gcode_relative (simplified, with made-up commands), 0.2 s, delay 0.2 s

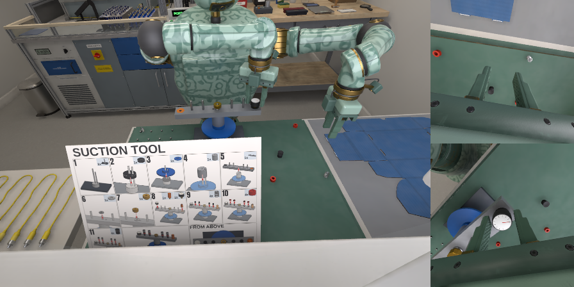R 374 125 178, 0 0 -100, 47 88 0, 39. L 501 338 146, 1 0 -100, 100 -7 1, 39. Base. Camera 986 -5 577, -72 -2 -70, 2 100 -5

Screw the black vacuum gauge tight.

T1 G91 G1 X-0.1 Y-0.1 Z0.3 A0.1 B0.0 C17.9 S0.2
